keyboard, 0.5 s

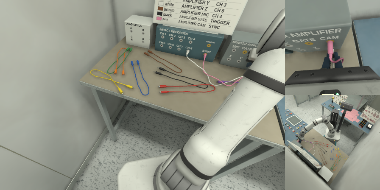R 558 423 568, 21 83 52, 92 0 -38, 11. Base. Head -10 49. Camera 475, 0 76 65, 100 0 0

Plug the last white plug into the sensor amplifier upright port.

> d4 w8 x11
